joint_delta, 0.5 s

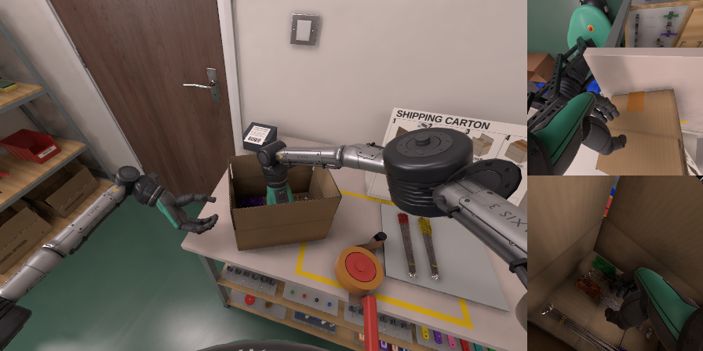R joints 79 5 -115 52 -76 82 36, 477 -69 855, 29 -4 -96, -94 -22 -27, 29, tips 15 25 124, 21 68 125, 4 69 125, -12 70 122, -27 70 109. L joints 24 37 -27 76 -79 88 -56, 442 143 928, 16 -99 -3, 54 6 84, 36, tips 15 -21 124, 21 -72 125, 4 -72 125, -12 -73 122, -28 -74 109. Torso joints 373. Base. Head 0 45. Camera 91 0 1432, 69 0 -72, 0 -100 0

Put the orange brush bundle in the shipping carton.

R526519505545503511521503t500500501i500500500m499507502r500499500l500500500 L500500500501500500500499t500500500i500500500m500500500r500500500l500500500 B500500500
